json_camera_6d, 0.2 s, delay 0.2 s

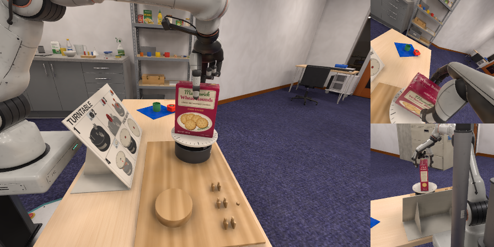R 48 -129 642, -5 90 44, 17 -43 89, 87, tips 21 12 177, 34 120 178, 9 121 178, -14 58 92, -30 57 82. Base. Camera 1208, 5 -89 -45
{"arm": {"position": [0.048, -0.129, 0.642], "rotation": [-0.983, -0.122, 0.135, 0.175, -0.428, 0.887], "gripper": 0.087, "thumb": [0.021, 0.012, 0.177], "index": [0.034, 0.120, 0.178], "middle": [0.009, 0.121, 0.178], "ring": [-0.014, 0.058, 0.092], "little": [-0.030, 0.057, 0.082]}, "base": [0.000, 0.000, 0.000]}

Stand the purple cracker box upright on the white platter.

{"arm": {"position": [0.048, -0.133, 0.640], "rotation": [-0.983, -0.122, 0.135, 0.175, -0.428, 0.887], "gripper": 0.109, "thumb": [0.021, -0.001, 0.177], "index": [0.034, 0.134, 0.178], "middle": [0.009, 0.134, 0.178], "ring": [-0.014, 0.057, 0.094], "little": [-0.030, 0.055, 0.084]}, "base": [0.000, 0.000, 0.000]}
